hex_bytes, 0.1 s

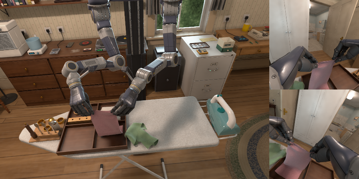R -236 565 522, 36 90 -22, 12 -28 -95, 0, tips 16 38 125, 22 50 126, 5 47 126, -12 47 122, -27 49 110. L -127 565 528, -72 66 -24, -4 31 95, 0, tips 13 -40 125, 20 -50 125, 5 -50 126, -13 -47 122, -28 -49 109. Base. Camera 1649, -3 64 77, 100 5 0

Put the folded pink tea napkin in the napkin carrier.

7EA8278447ED7FC7F6FFF8008008008008008008008008008008008008008008007C77DA82B8067F680EFFB800800800800800800800800800800800800800800800800800800
